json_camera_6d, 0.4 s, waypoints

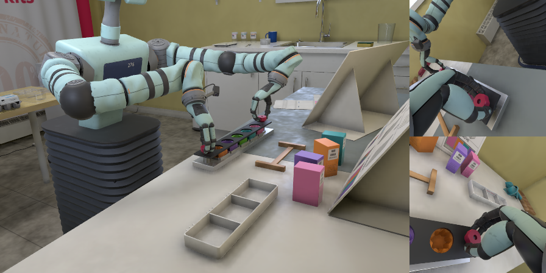R 4 27 899, 4 94 33, 28 30 -91, 24, tips 13 21 104, 20 57 105, 5 58 105. L 188 -65 1136, 5 94 34, 85 -21 48, 23, tips 13 -22 104, 20 -56 105, 6 -59 105. Base. Camera 384, -5 -94 -33
{"right": {"position": [0.004, 0.027, 0.899], "rotation": [0.958, -0.132, 0.254, 0.283, 0.304, -0.910], "gripper": 0.024, "thumb": [0.013, 0.021, 0.104], "index": [0.020, 0.057, 0.105], "middle": [0.005, 0.058, 0.105]}, "left": {"position": [0.188, -0.065, 1.136], "rotation": [-0.520, -0.266, 0.812, 0.853, -0.214, 0.476], "gripper": 0.023, "thumb": [0.013, -0.022, 0.104], "index": [0.020, -0.056, 0.105], "middle": [0.006, -0.059, 0.105]}, "base": [0.000, 0.000, 0.000]}

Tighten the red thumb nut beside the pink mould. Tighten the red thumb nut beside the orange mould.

{"right": {"position": [0.004, 0.028, 0.900], "rotation": [0.624, -0.289, 0.726, 0.780, 0.179, -0.600], "gripper": 0.029, "thumb": [0.013, 0.019, 0.105], "index": [0.020, 0.061, 0.105], "middle": [0.005, 0.061, 0.105]}, "left": {"position": [0.188, -0.064, 1.135], "rotation": [-0.914, -0.099, 0.394, 0.404, -0.330, 0.853], "gripper": 0.028, "thumb": [0.014, -0.019, 0.104], "index": [0.021, -0.058, 0.105], "middle": [0.006, -0.061, 0.105]}, "base": [0.000, 0.000, 0.000]}
